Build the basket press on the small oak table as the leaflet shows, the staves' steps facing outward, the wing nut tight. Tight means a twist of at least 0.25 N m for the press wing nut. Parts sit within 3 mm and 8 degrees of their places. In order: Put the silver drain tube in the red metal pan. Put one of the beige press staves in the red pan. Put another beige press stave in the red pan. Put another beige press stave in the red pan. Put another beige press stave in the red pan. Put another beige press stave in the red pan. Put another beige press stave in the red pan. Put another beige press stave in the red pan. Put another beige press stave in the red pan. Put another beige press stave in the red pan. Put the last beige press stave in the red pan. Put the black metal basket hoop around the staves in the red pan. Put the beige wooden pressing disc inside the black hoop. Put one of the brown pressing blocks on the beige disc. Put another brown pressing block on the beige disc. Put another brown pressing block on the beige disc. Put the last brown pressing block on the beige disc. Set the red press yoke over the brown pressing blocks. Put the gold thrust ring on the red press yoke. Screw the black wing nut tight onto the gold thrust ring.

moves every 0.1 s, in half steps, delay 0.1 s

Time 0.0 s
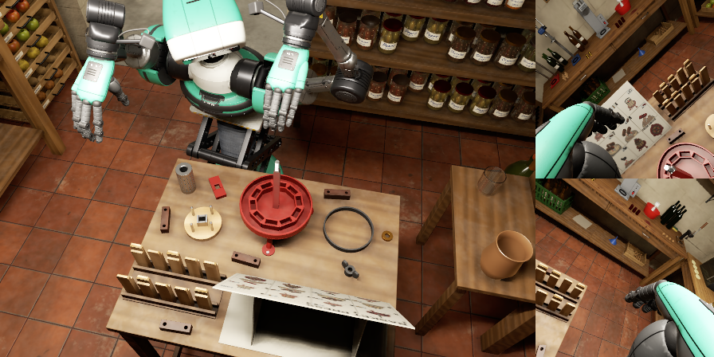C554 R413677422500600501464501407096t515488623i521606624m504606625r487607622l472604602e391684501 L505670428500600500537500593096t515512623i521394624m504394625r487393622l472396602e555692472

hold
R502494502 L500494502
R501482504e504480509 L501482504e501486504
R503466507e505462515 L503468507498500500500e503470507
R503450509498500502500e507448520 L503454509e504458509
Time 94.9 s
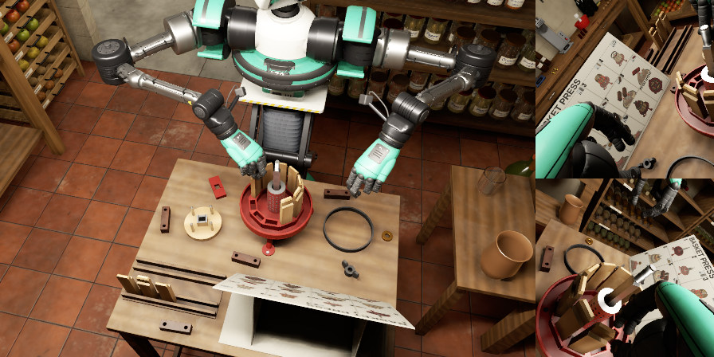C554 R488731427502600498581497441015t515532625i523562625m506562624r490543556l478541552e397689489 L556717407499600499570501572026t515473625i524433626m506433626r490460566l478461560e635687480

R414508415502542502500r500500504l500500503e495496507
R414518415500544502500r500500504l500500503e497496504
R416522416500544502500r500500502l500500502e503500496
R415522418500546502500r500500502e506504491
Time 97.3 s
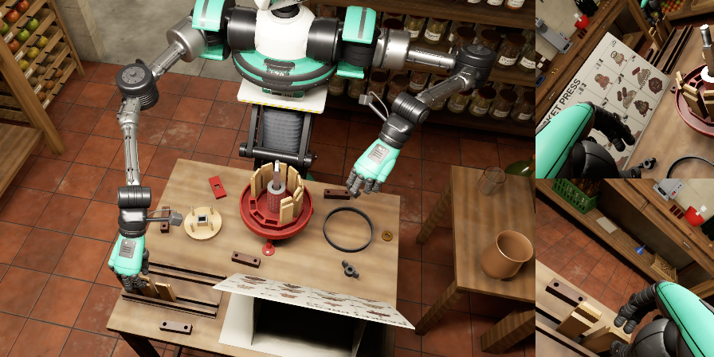C554 R423754363499600501477501403014t515533625i523562625m506561625r490540566l479539560e415696470 L556717407500600499570501572026t515473625i524433626m506433626r490460566l478461560e635687480

Rt500505500i500495500m500495500
Rt500505500i500495500m500495500
R500500500t500500499m500500499
Rt501507497i500498498m500497498l500500499
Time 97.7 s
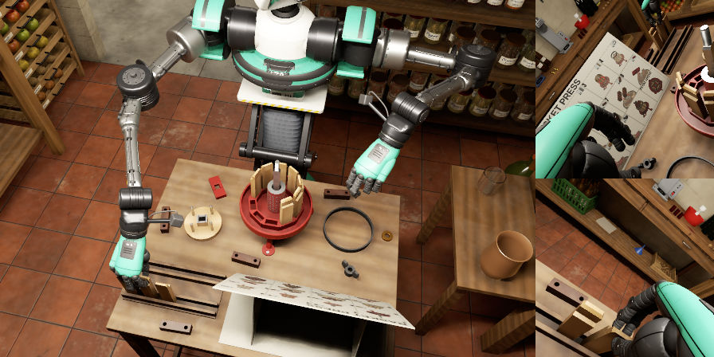C554 R423755363499600500477500403005t515536625i524556626m506556626r490540566l479539560e415696470 L556717407499600499570501572026t515473625i524433626m506433626r490460566l478461560e635687480

Rt501513495i499496498m500495497r500500497l501500498
Rt502518494i499495497m500493497l501500497
Rt501516495i498493498r500500497
Rm499493497r500500497l501500497
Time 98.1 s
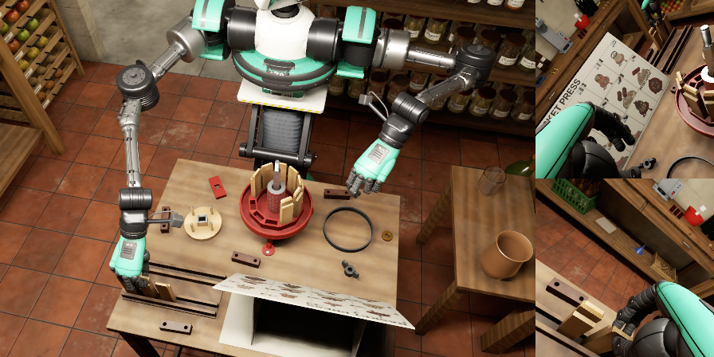C554 R423755363499600500477500403003t515538624i524556625m507556625r490540564l479539558e416696470 L556717407500600499570501572026t515473625i524433626m506433626r490460566l478461560e635687480

R500496502t501514495r500500497
R500484502i499492497r500500497l501501498
R500470502502500500500r500500497l500500498
R500454500
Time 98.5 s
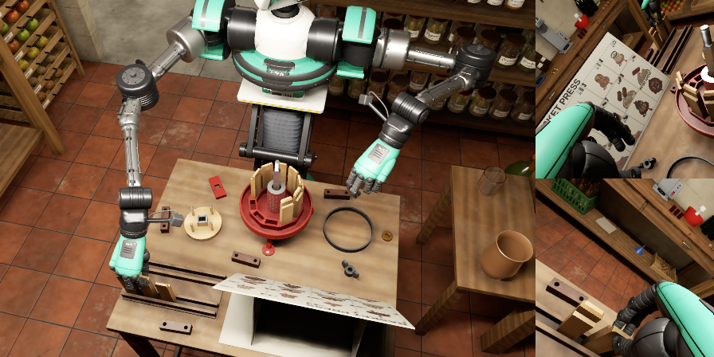C554 R423754363499600500477500403003t515538624i523556626m506556625r490540560l480539555e415696470 L556717407500600499570501572026t515473625i524433626m506433626r490460566l478461560e635687480

R505446505i498493497r500501497l500500498
R521448532
R540456560
R568462571r499501499l500501499e456476539
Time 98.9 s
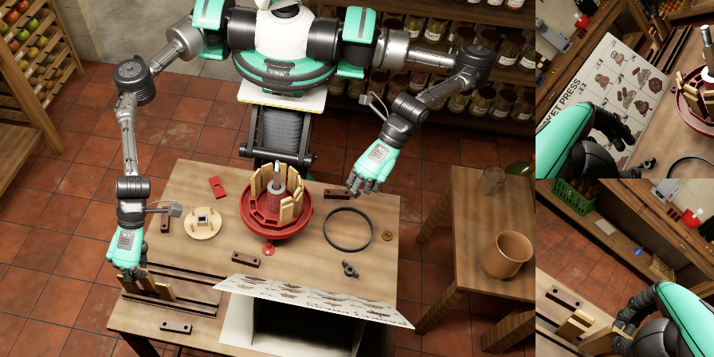C554 R425744365499600501477501403003t515538624i523556625m506556625r491540557l479539553e412692472 L556717406499600499570501572026t515473625i524433626m506433626r490460566l478461560e635687480

R595466570e475476524
R611472561e492480509
R616476554r500502499l500501499e505482497
R617476552502498498500
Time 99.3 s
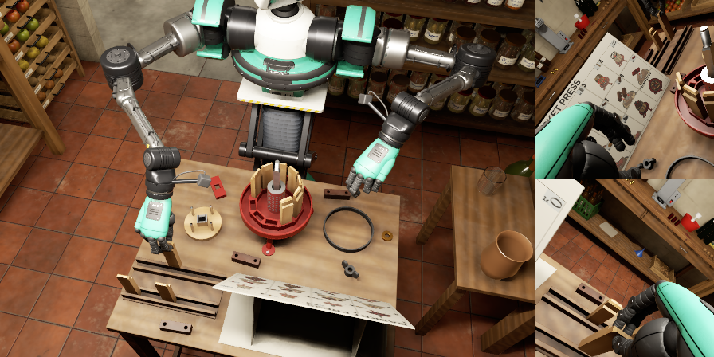C554 R442737379499600500477500403003t515538624i523556625m506556625r490541557l479540552e406687478 L556716407500600499570501572026t515473625i524433626m506433626r490460566l478461560e635686480

R618474554
R616476556
R616476556
R618480556e543480467
